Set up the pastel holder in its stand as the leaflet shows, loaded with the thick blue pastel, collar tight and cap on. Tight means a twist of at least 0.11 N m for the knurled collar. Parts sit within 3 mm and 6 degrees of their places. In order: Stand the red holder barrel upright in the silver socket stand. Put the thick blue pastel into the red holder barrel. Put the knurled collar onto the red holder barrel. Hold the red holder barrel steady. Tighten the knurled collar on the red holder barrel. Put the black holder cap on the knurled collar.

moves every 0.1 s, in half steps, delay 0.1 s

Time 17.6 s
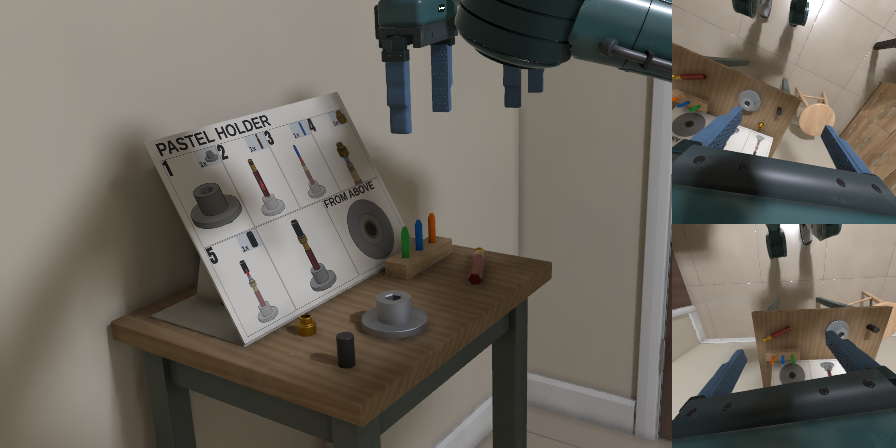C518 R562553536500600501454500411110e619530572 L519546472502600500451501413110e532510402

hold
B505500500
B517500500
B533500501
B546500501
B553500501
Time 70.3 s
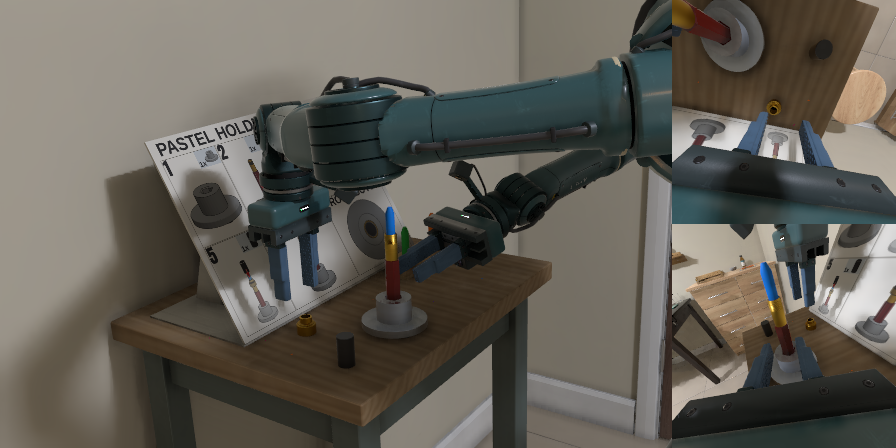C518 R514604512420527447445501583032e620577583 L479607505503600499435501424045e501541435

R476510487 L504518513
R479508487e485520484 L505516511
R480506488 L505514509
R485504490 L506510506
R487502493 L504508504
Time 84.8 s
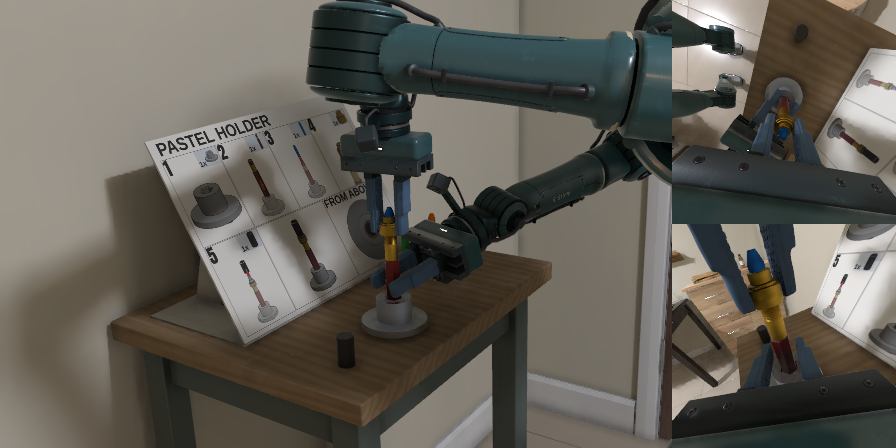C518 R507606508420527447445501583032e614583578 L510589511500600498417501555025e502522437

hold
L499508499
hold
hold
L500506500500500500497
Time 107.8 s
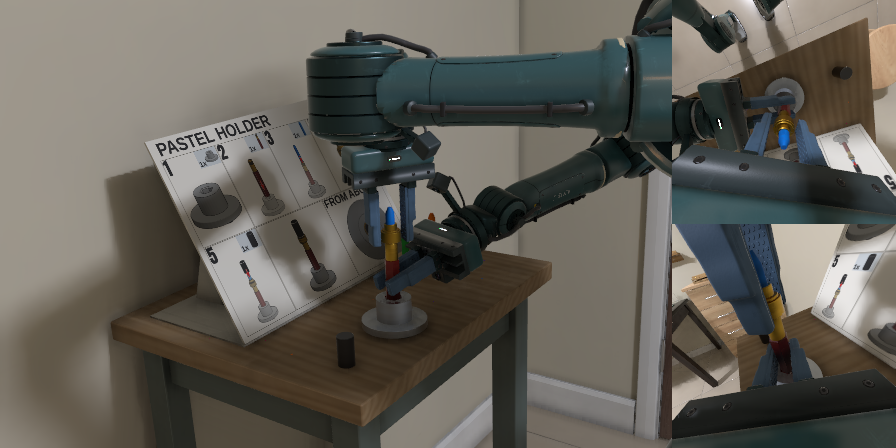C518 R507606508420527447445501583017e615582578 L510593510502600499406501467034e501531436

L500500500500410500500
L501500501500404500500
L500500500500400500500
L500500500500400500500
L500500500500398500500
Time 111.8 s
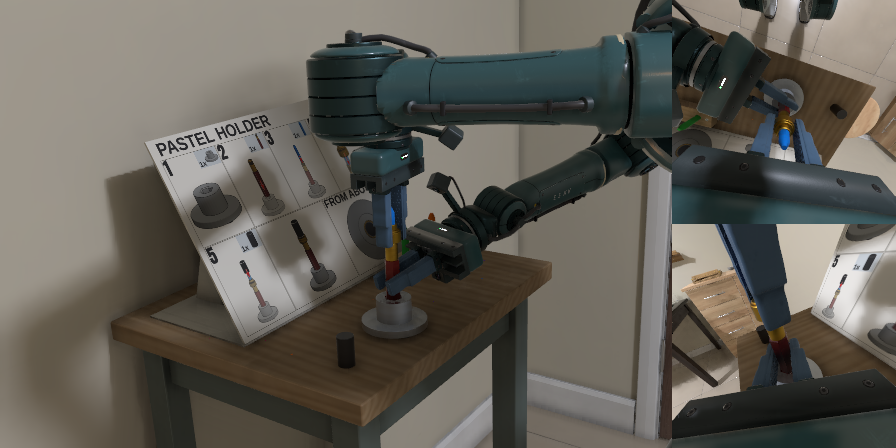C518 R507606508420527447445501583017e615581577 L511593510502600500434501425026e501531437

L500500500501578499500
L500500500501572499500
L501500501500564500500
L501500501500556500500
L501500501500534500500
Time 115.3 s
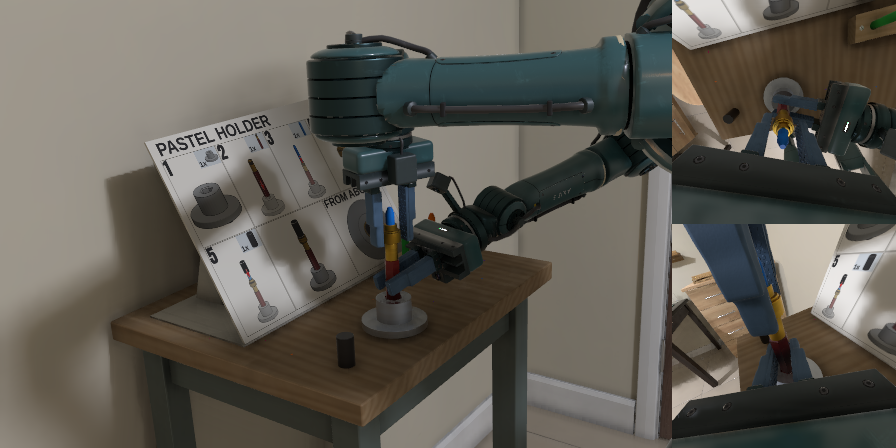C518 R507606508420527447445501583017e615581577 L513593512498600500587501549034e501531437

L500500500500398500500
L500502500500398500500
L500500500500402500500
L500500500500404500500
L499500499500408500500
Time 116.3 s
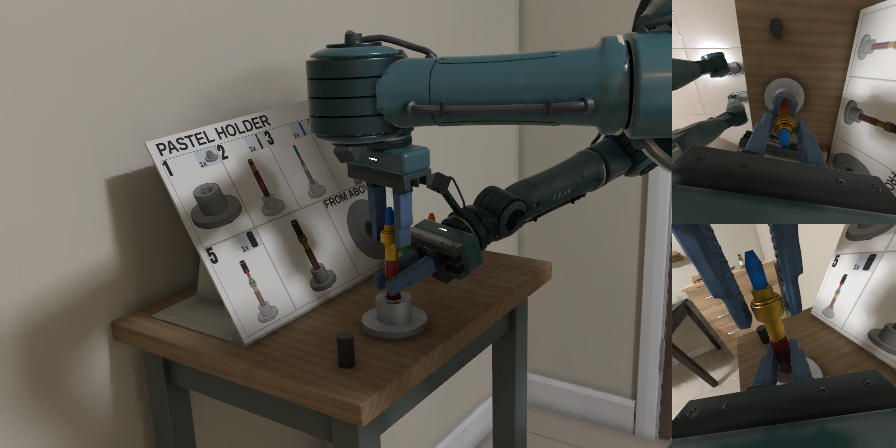C518 R507606508420527447445501583017e615581577 L511593512500600498429501571034e501531436

L500500500500470500500
hold
hold
hold
L500500500500500500496
hold
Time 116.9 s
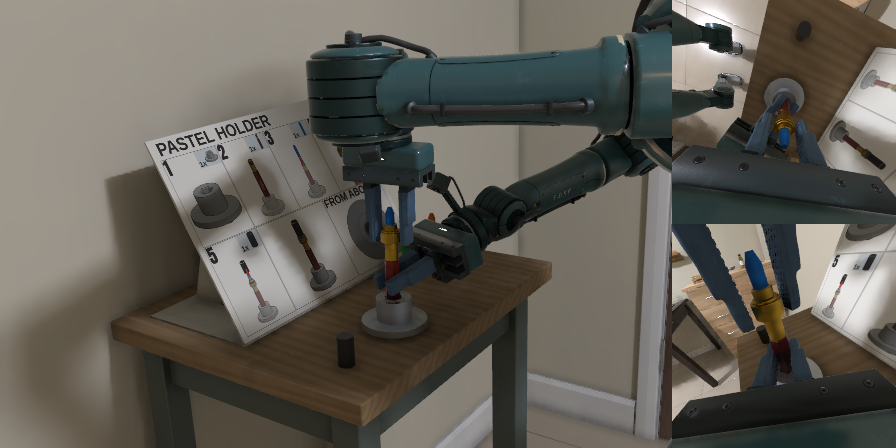C518 R507606508420527447445501583017e615581577 L510593511500600498416501555034e501531436

hold
L500500500500502500496
hold
L500500500500500500496
hold
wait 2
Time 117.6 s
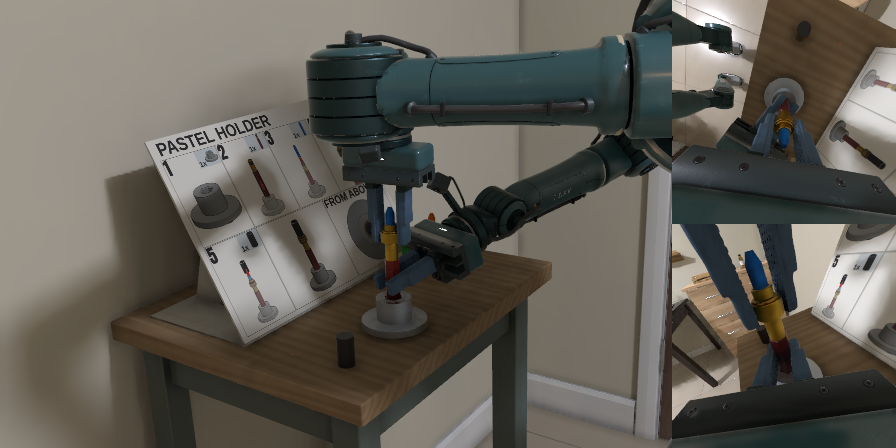C518 R507606508420527447445501583017e615581577 L510593511500600498417501555026e501531436

hold
L500500500500524500500
L500500500500550500500
L500500500500566500500
L500500500500574500500e501494501
Re500500500 L500502500500582500500
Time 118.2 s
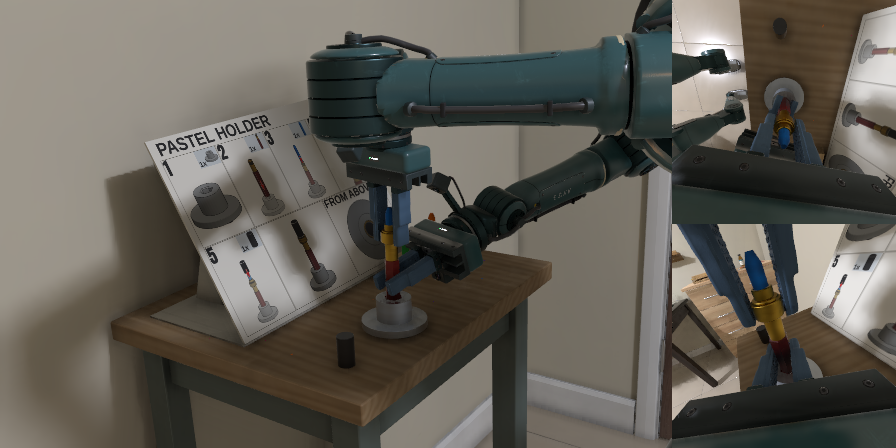C518 R507606508420527447445501583017e615580577 L511593512499600498449501586026e501531437

L500502500500586500500e500496500
L500502500500592500500
L500500500500596500500
L500500500500598500500
L500500500500600500500
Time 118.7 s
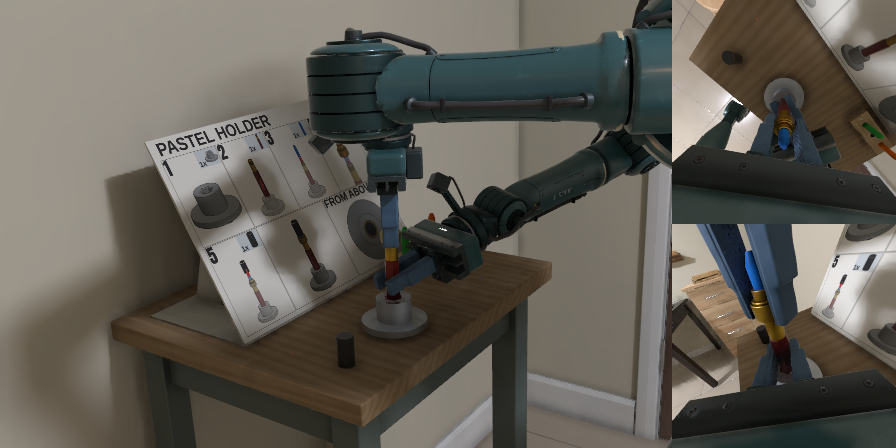C518 R507606508420527447445501583017e615580577 L512593512498600499522501597026e501530437

L500500500500602500500
L500500500501602501500
L500500500500600500500
L501500501500598500500
L501500501501594499500
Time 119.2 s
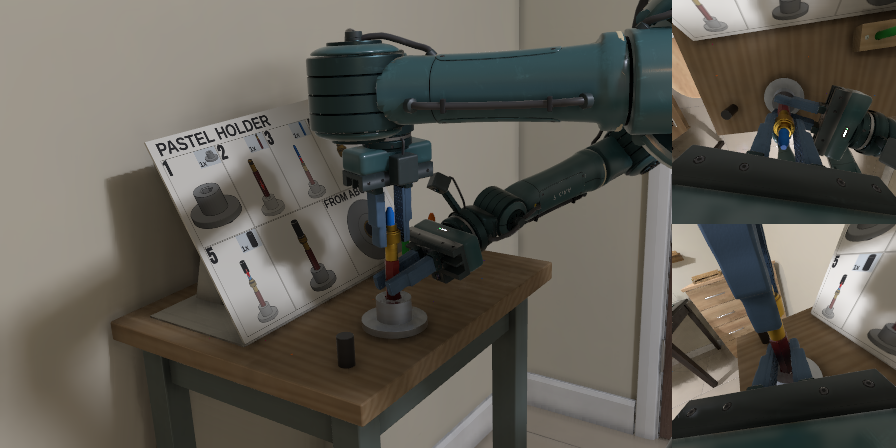C518 R507606508420527447445501584017e615580577 L513593511498600500591502541026e501531437

L501500501501590499500
L501500501500584500500
L501500501500578500500
L501500501501570499500
L501500501501560499500
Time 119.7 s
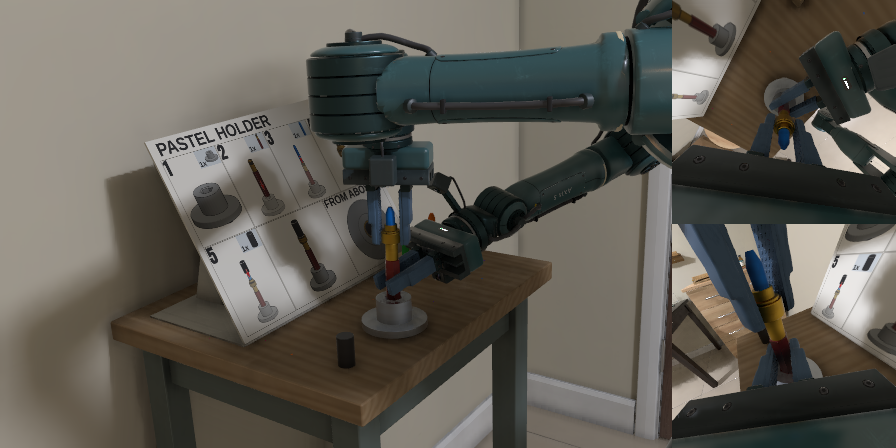C518 R507606508420526447445501583017e615580577 L513593510499600502594502465026e501531437

L501500501500536500500
hold
hold
L500500500501500499500
hold
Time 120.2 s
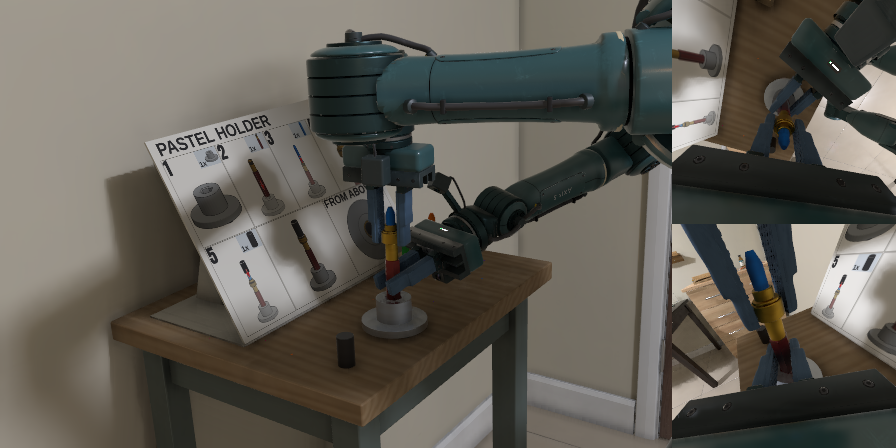C518 R507606508420526447445501583017e615580577 L513593510499600502583502445026e501531437

hold
L503500500500522500500
L501500499500546500500
L500500500500562500500
L500500500500568500500
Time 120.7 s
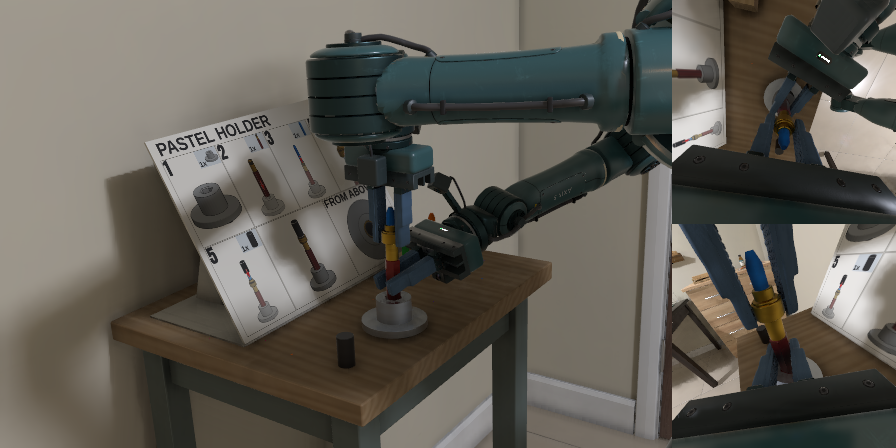C518 R507606508420527447445500583017e615580577 L513593510500600502565502424026e501531437

L500500500500576500500
L500502500500580500500
L500502500500584500500
L501502499500588500500
L501502499500590500500
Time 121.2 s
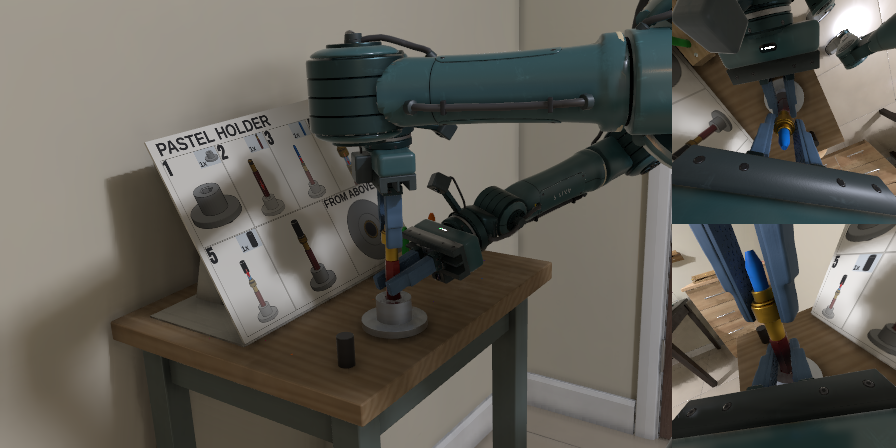C518 R507606508420527447445500583017e615580577 L512593509501600501495501400026e501531437

L500500500500590500500
L501500501499592499500
L501500501500590500500
L503500500500588500500
L501500499500584500500
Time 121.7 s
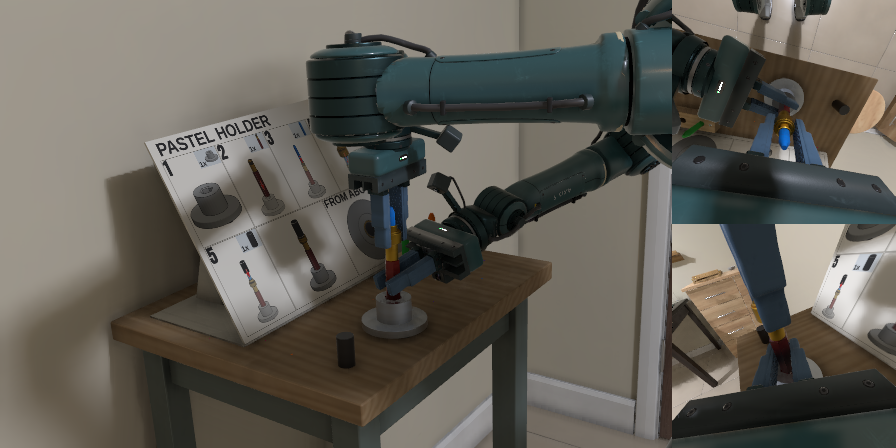C518 R507606508420527447445500583017e615580577 L511593510502600500429501430026e501531437

L501500499500578500500
L500500500501572499500
L500500500500566497500
L500500500499556499500
L501500499500534500500
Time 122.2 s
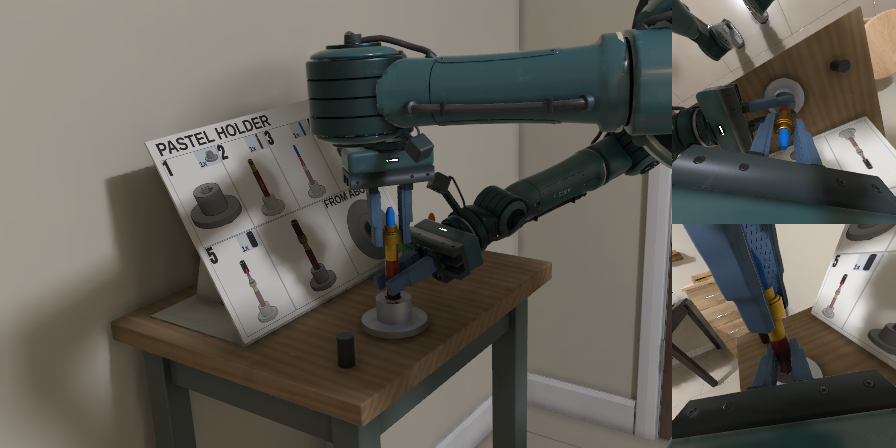C518 R507606508420527447445501583017e615580577 L510593511502600498401501490026e501531437

hold
hold
L500500500
L500500500500498500514
L500500500500500500508
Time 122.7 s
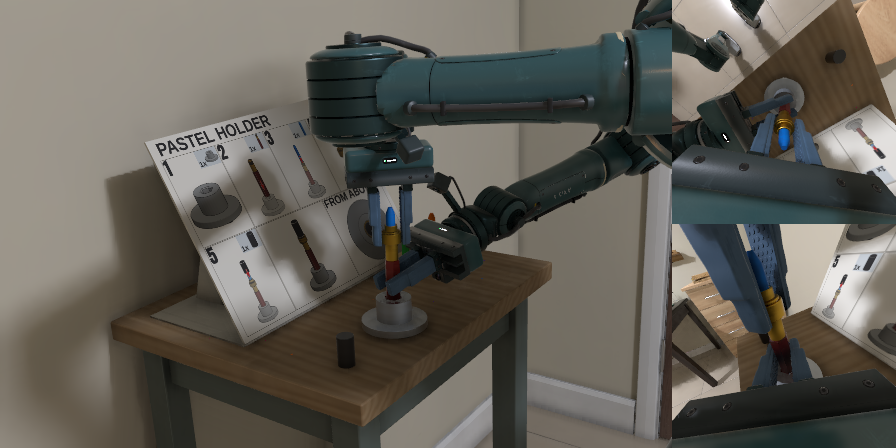C518 R507606508420527447445500583017e615580577 L510593511501600499400501499026e501531437

L500500500500500500500
hold
L500500500500494500500
L500500500500468500500
L500500500500440500500
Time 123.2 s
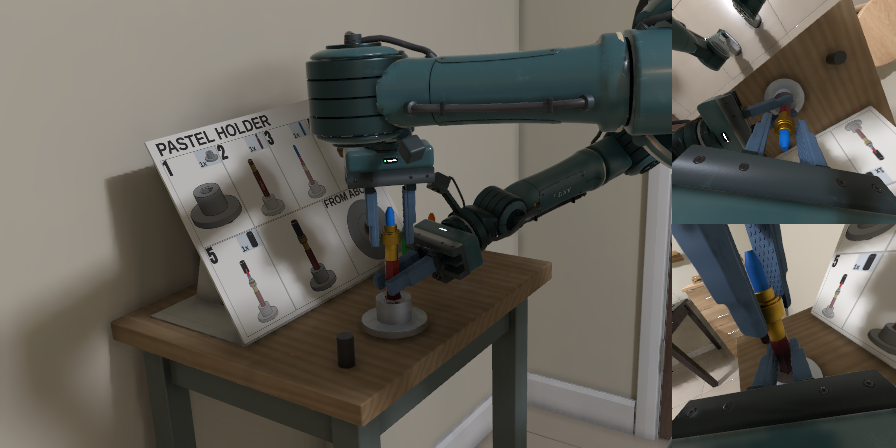C518 R507606508420527447445501583017e615580577 L510593511501600499400501495034e501531437

L499500501500422500500
L499500501500418500500e501494501
Re500506500 L500500500500414500500
L500500500500410500500e500496500
Re500514503 L500502500500408500500
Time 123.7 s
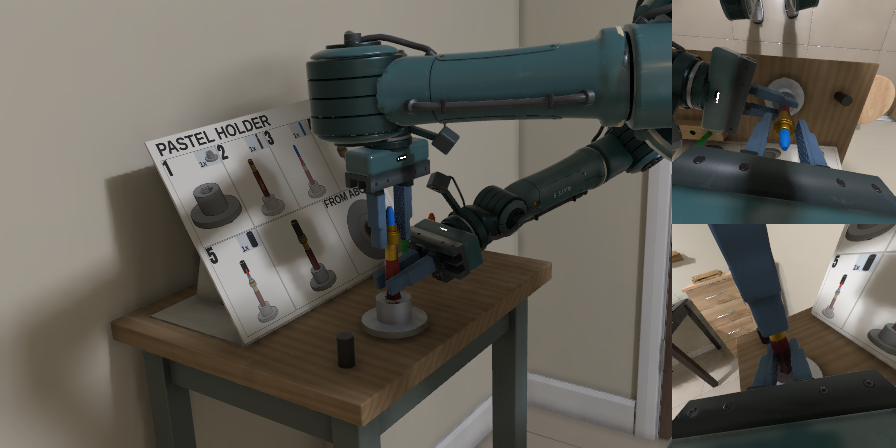C518 R507606508420527447445501583017e615579577 L511594510502600499430501429034e501531437

L500496500500406500500e500492500
Re500508503 L503502497500402500500
L499498501501400501500e500494500
L500502500500398500500
L499496501500396500500
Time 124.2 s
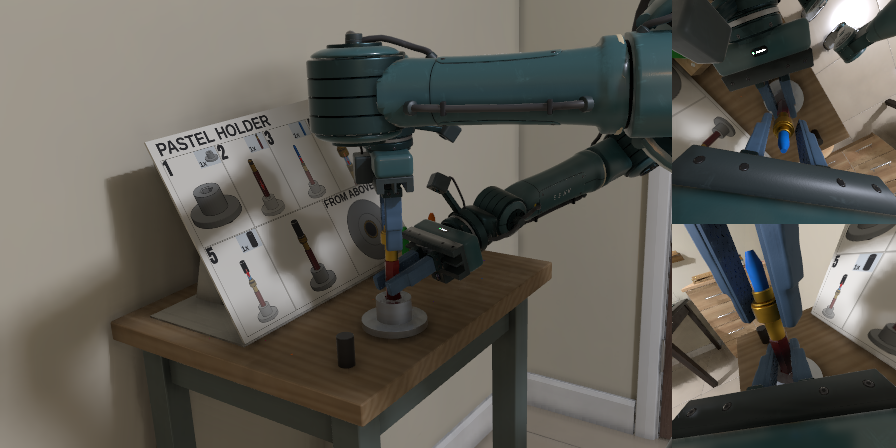C518 R507606508420527447445501583017e615581577 L512593510501600501512501401034e501531437

L501502499500394500500
L500500500500394500500
L499500499500394500500
L499500499500392500500
L500500500501392501500
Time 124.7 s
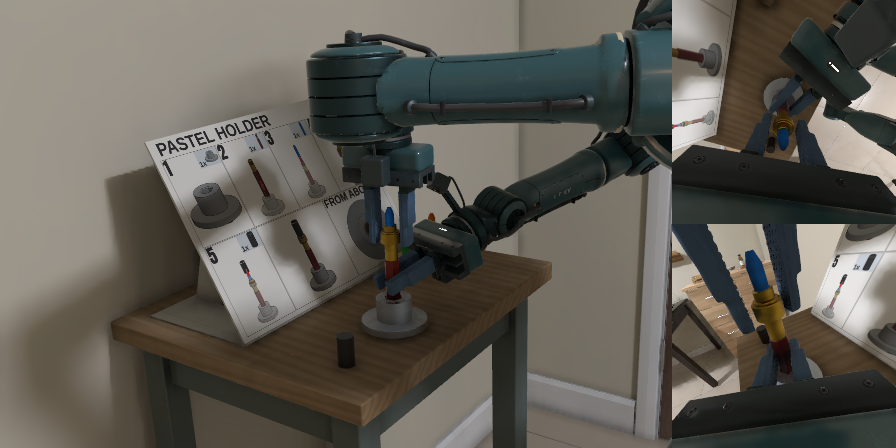C518 R507606508420527447445501583017e615581577 L513593510500600502589501454034e501531437

L500500500501392501500
L500500500500392500500e500494500
L500500500500392500500
L501500501500394500500
L501502501500396500500
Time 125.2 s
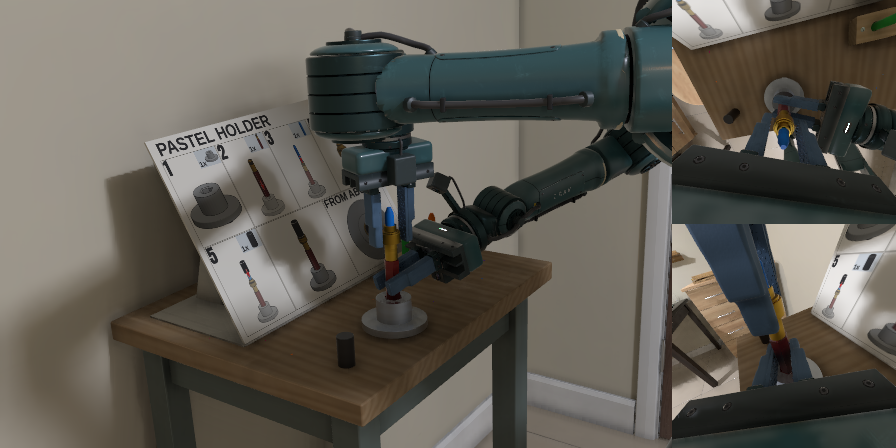C518 R507606508420527447445501583017e615580577 L513593512498600501587502550034e501530437

L500500500500396500500
L500500500500398500500
L500500500500400500500
L500500500500402500500
L500500500500406500500e500494500
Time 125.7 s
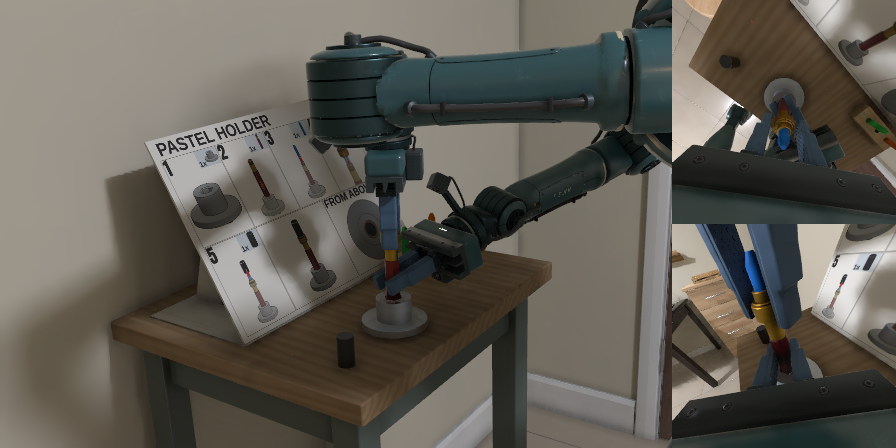C518 R507606508420527447445501583017e615580577 L512593512498600499510501599034e501531437

Re500508503 L500498500500410500500
L500498500500412500500e500496500
L500500500500414500500
L499498501500418500500
L501504499500428500500
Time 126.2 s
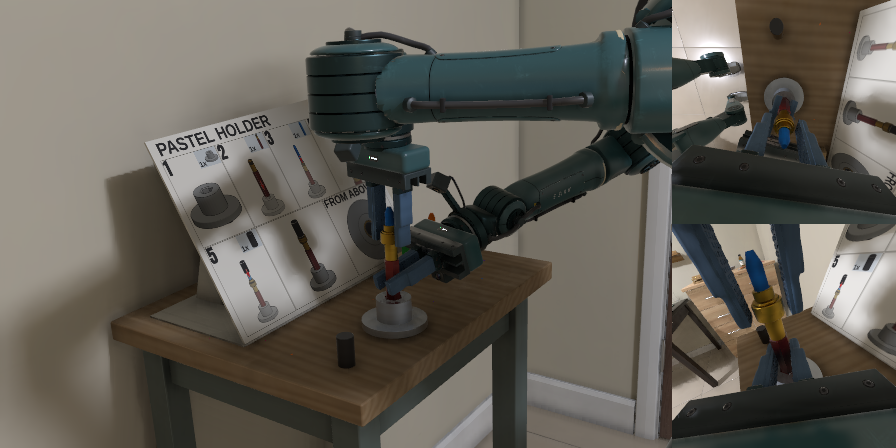C518 R507606508420527447445501583017e615580577 L510593512500600498434501575034e501530437

L500500500500456500500
L500500500500484500500
hold
L500500500
L500500500500502500496
hold
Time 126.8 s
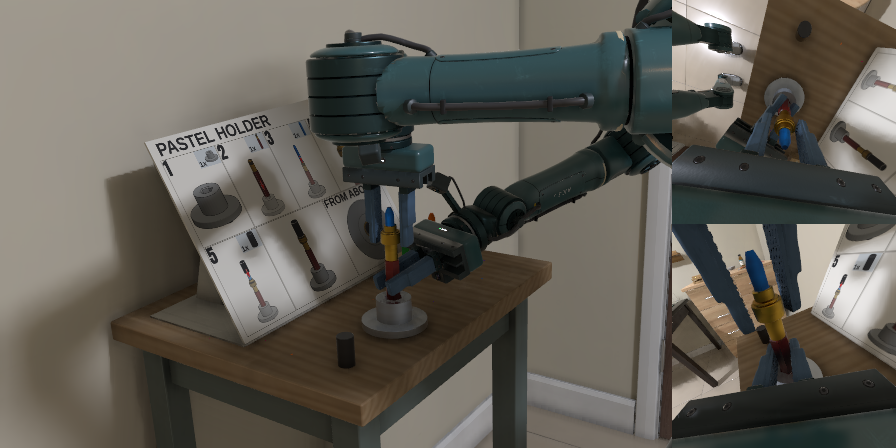C518 R507606508420527447445501583017e615580577 L510593511500600498417501555034e501531437

L500500500500500500500
L500500500500500500496
hold
L500500500500500500496
hold
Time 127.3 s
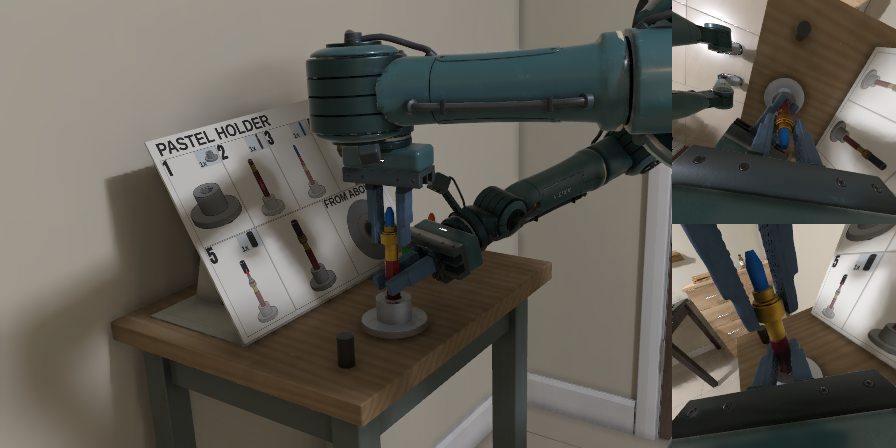C518 R507606508420527447445501583017e615580577 L510593512500600498417501555026e501531437

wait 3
L500500500500524500500
L500500500500550500500
L501500499500566500500
L501502499500574500500
L501502499500582500500
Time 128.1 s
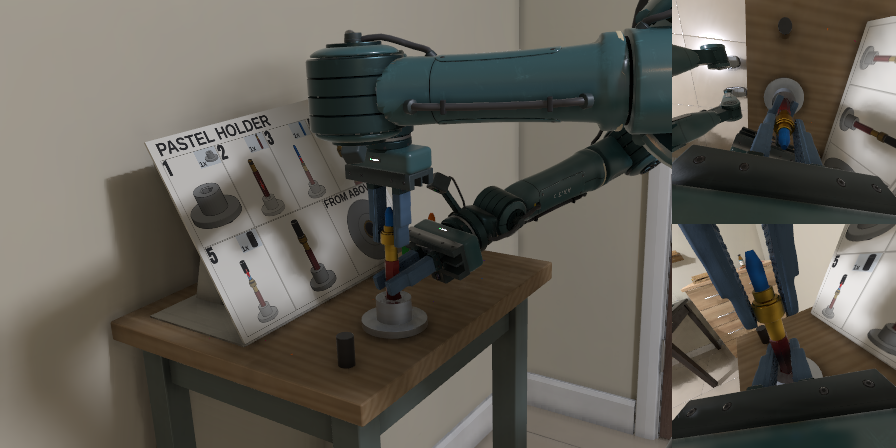C518 R507606508420527447445501583017e615580577 L511593512499600498437501578026e501531437

L501502499500586500500
L501502499500592500500
L500500500500596500500
L500500500499598499500
L500500500500600500500
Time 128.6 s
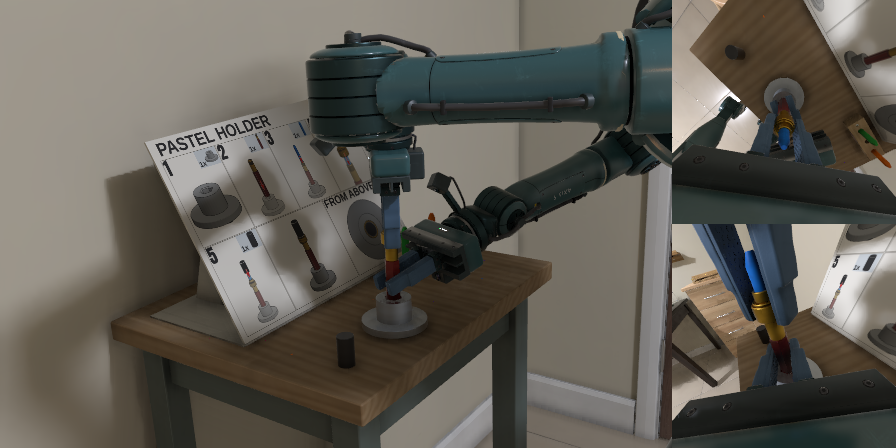C518 R507606508420527447445501583017e615580577 L512593512498600499522501597026e501531437

L500500500500602500500
L500500500500602500500
L501500501500600500500
L503500500500598500500
L501500501500594500500
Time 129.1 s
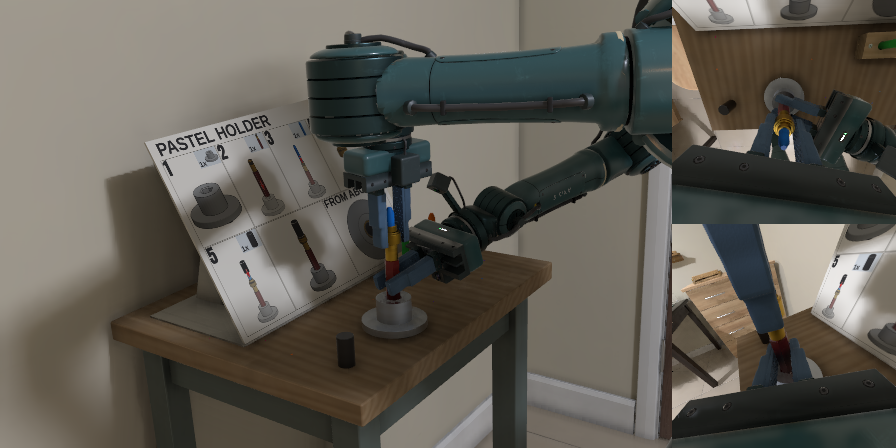C518 R507606508420527447445501583017e615580577 L513593511498600501587502549026e501531437

L500500500500590500500
L500500500501584499500
L500502500501578499500
L501502501500570500500
L501500501500560500500
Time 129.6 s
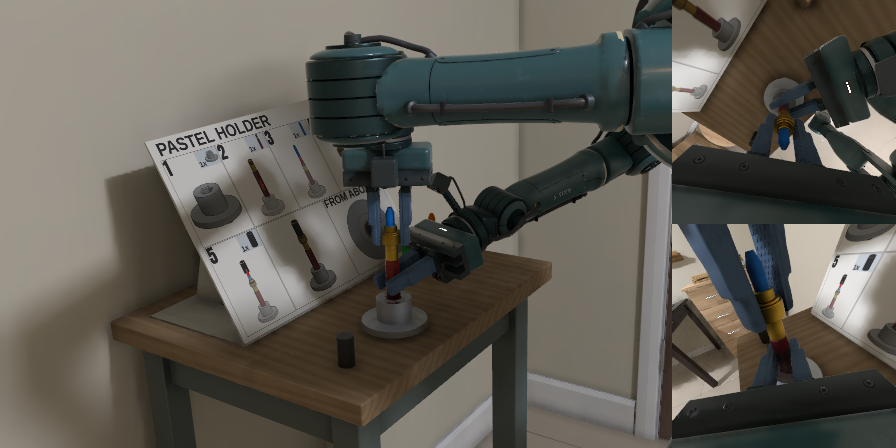C518 R507606508420527447445501583017e615580577 L513593510499600502596502471026e501531436

L501500501500536500500
L501500501500514500500
hold
hold
L501500499501522499500
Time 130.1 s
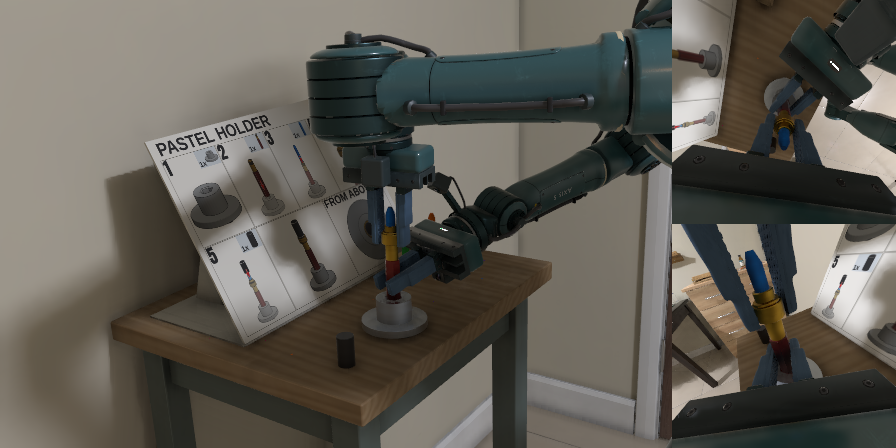C518 R507606508420526447445501583017e615580577 L513593510499600502583502444026e501531437

L501500499501546499500
L501500501500560500500
L501502501499568499500
L501502501499574499500
L501502499500580500500
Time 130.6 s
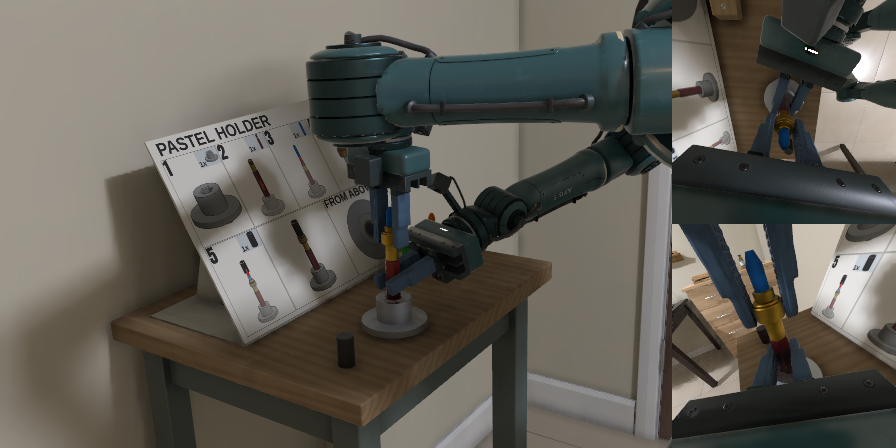C518 R507606508420526447445501583017e615580577 L512593510500600502554501416026e501531437

L501500499500586500500
L501500499500588500500
L500500500500590500500
L500500500500590500500
L500502500499590499500
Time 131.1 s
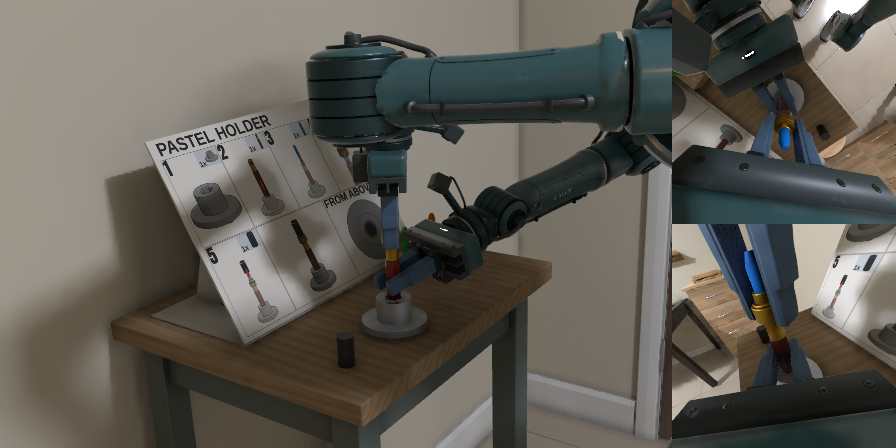C518 R507606508420527447445500583017e615580577 L511593509501600501478501402026e501531437

L501502499499590499500
L501502499500586500500
L501500499500584500500
L501500499500578500500
L500500500499572499500
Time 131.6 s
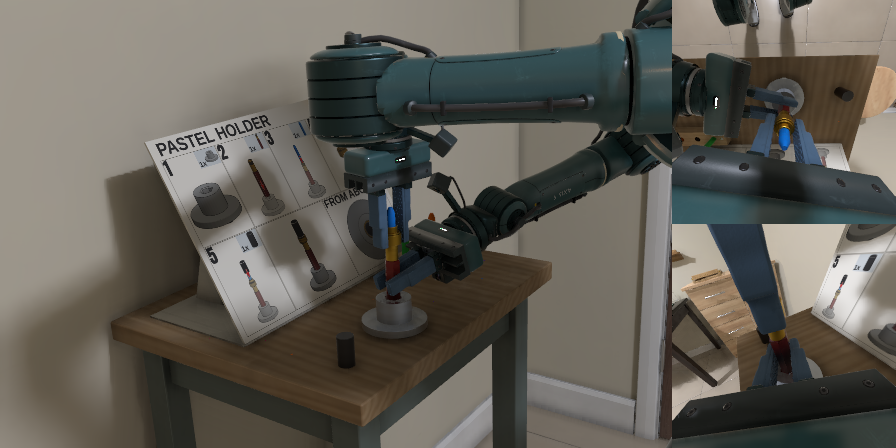C518 R507606508420527447445500583017e615580577 L510593510501600499414501448026e501531437

L500500500499566499500
L501500499500556500500
L501500499500532500500
L501500499500512500500
hold
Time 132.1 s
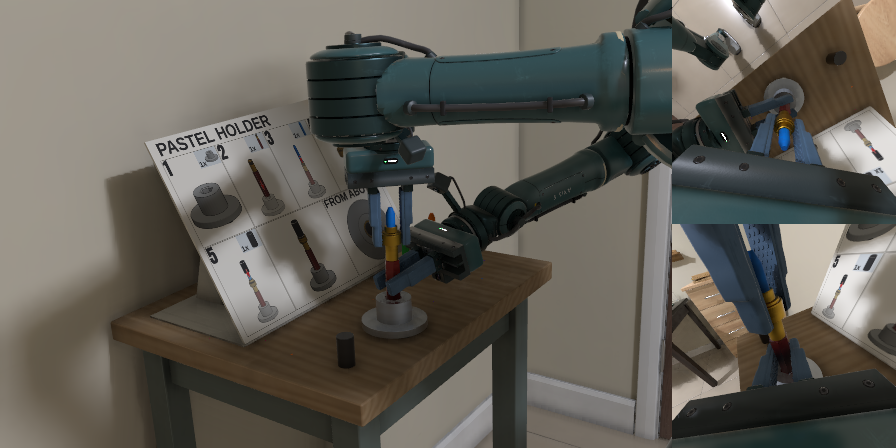C518 R507606508420527447445500583017e615580577 L510593511501600498400501498026e501531437

hold
L500500500500498497515
L500500500500498497508
L500500500500500500500
hold
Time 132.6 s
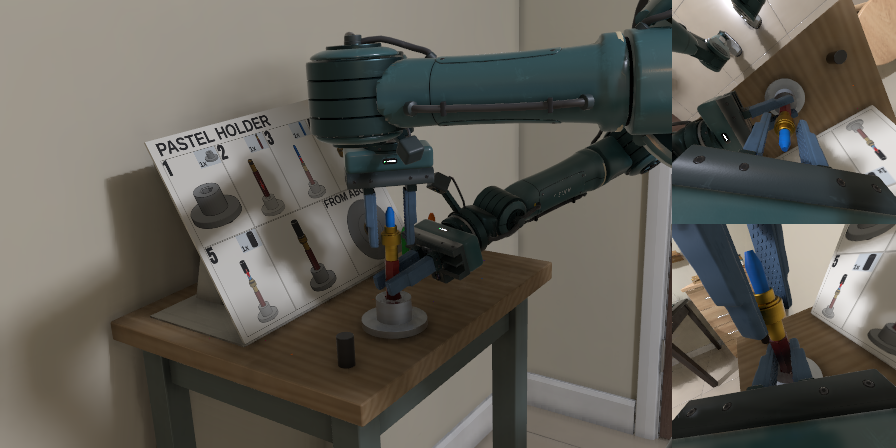C518 R507606508420527447445501583017e615580577 L510593511502600498400502499034e501531437

L500500500500486500500
L500500500500460500500
L499500499500438500500
L500500500500426500500e500494500
Re500506500 L499500501500416500500
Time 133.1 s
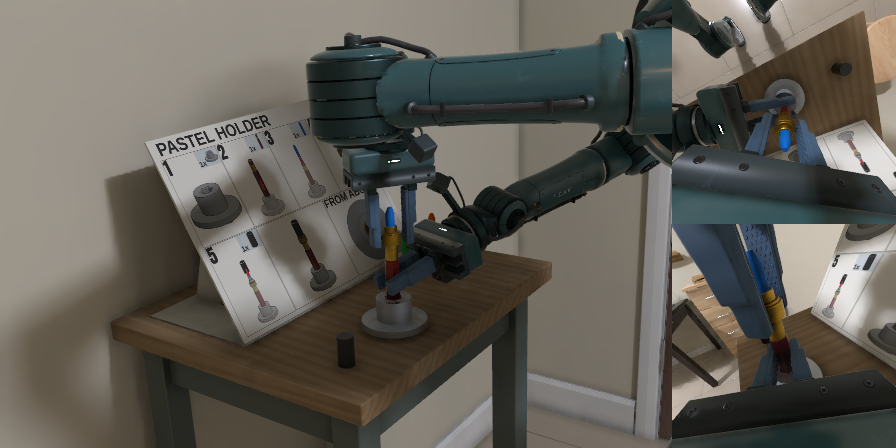C518 R507606508420527447445501583017e615580577 L510593510502600499403501474034e501532437

L499500501500410500500
L500502500500404500500
L500498500500400500500e500492500
L500500500500398500500
L499500501500398500500
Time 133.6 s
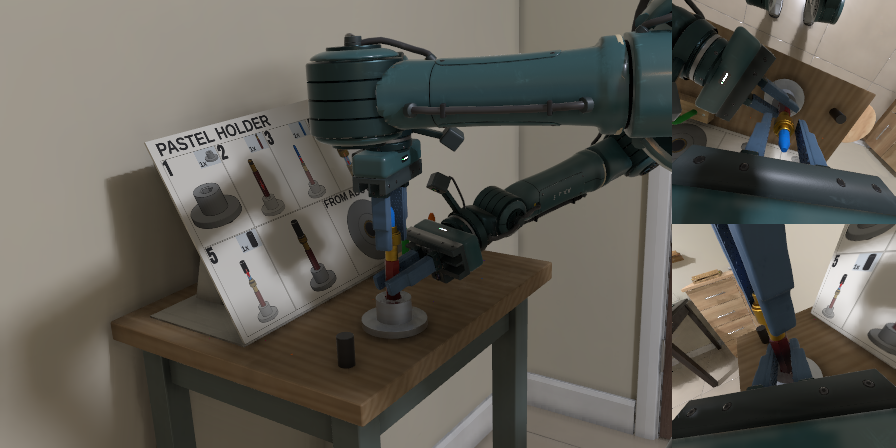C518 R507606508420527447445501583017e615580577 L511593510502600501464501407034e501531437

L500502500500400500500
L500500500500402500500
L500500500500406500500
L500500500500412500500
L500500500500420500500
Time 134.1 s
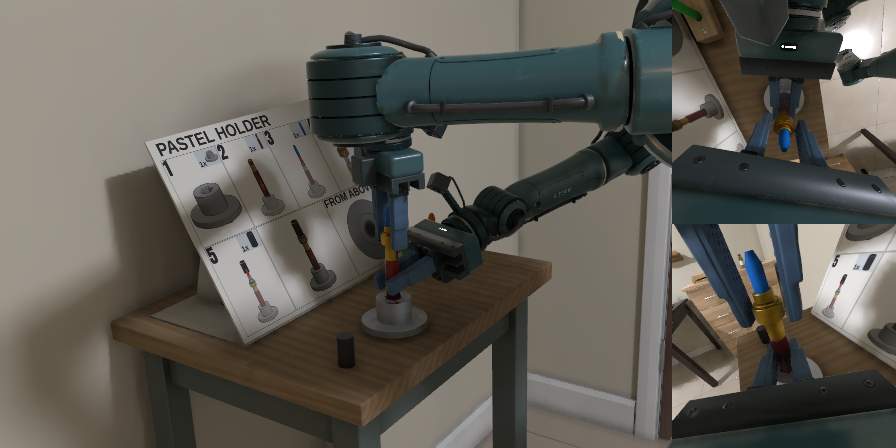C518 R507606508420527447445501583017e615580577 L512593510501600502544501410034e501531437

L501500499500430500500
L500500500500448500500
L500500500500476500500
hold
L500500500500500500500
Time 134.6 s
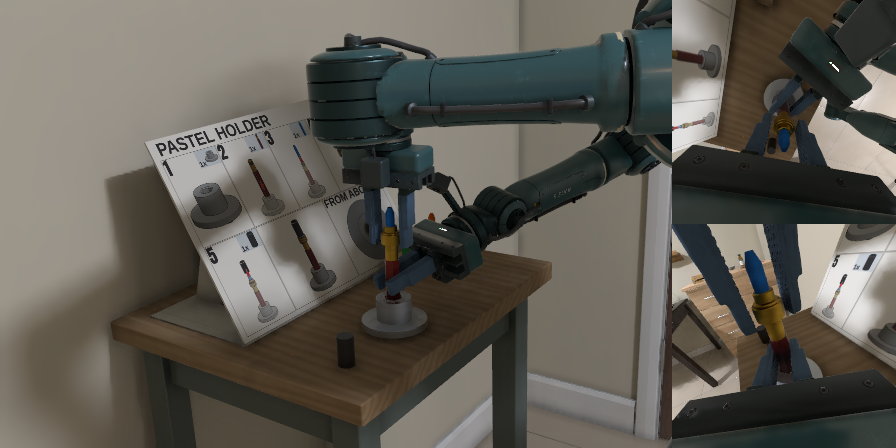C518 R507606508420527447445501583017e615580577 L513593510500600502583501445034e501532437

hold
L500500500500500500496
hold
L500500500500500500496
hold
L500500500500500500496
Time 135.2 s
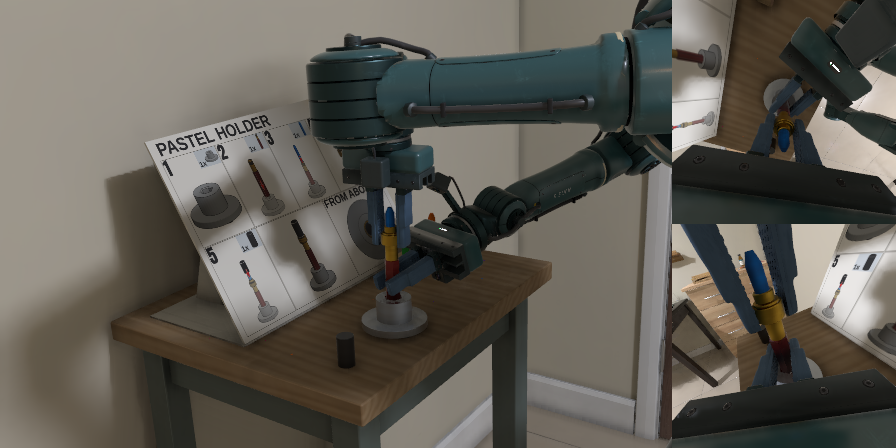C518 R507606508420527447445501583017e615580577 L513594510500600502584501445026e501532437

hold
hold
L500500500500500500496
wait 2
L501500499500510500500
L501500499500522500500
L501500499500528500500
L500498500500532500500
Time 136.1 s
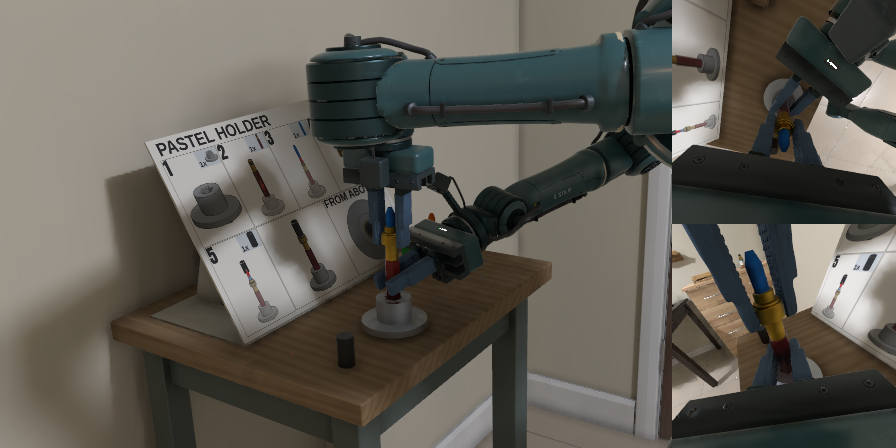C518 R507606508420527447445500583017e615580577 L513594510500600502579501439024e501532437

L501498499500534500500
L501498499500536500500
L501500499500536500500
L500500500499536499500
L500500500499536499500
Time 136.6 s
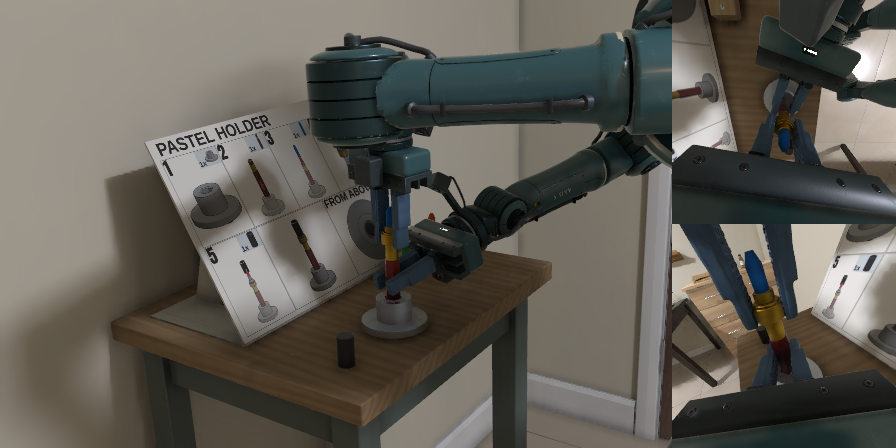C518 R507606508420527447445500583017e615580577 L512593510500600502556502417024e501532436

L500500500500534500500
L501500499500528500500
L501500499500524500500
L500500500500514500500
hold
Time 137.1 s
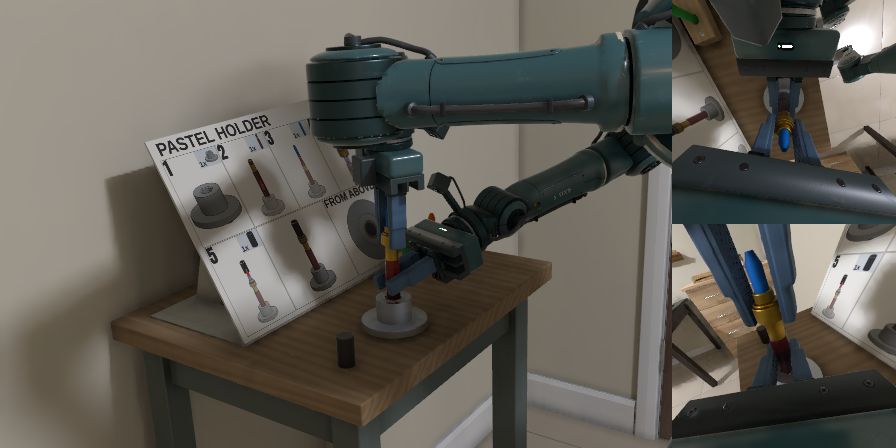C518 R507606508420527447445500583017e615580577 L512594509501600502530501405024e501532437

hold
hold
L500500500500510500500
L500500500500520500500
L500500500500524500500
